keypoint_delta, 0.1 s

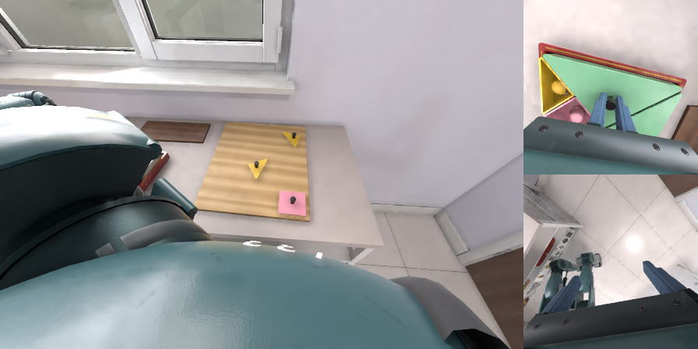R 461 215 -127, 0 100 0, 77 0 -64, 110. L -581 463 442, -1 100 0, 20 0 98, 17. Base. Head 40 50. Camera 525, 0 77 64, 100 0 0

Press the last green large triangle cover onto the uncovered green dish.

R500500500 L500499500504500518496500481 B500500500
